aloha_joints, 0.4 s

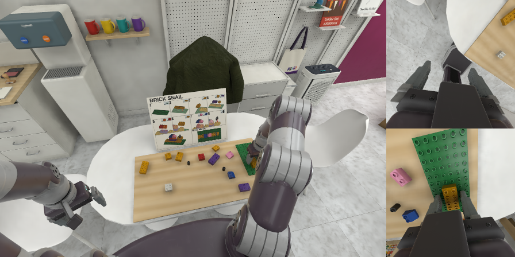R joints 37 46 24 85 1 24 -34, 396 -442 39, 0 0 -100, -6 -100 0, 48. L joints 20 -5 14 139 0 32 0, 265 263 238, 0 0 -100, 34 -94 0, 94. Torso joints 671. Base. Camera 17 -21 815, 64 -17 -75, -25 -97 0
[0.349, -0.090, 0.249, 2.429, 0.002, 0.551, -0.008, 1.00, 0.648, 0.805, 0.425, 1.483, 0.010, 0.425, -0.599, 0.51, 0.671, 0.000, 0.000, 0.000]

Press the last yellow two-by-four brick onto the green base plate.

[0.350, -0.090, 0.250, 2.429, 0.003, 0.549, -0.009, 1.00, 0.640, 0.658, 0.399, 1.566, 0.008, 0.516, -0.589, 0.51, 0.671, 0.000, 0.000, 0.000]
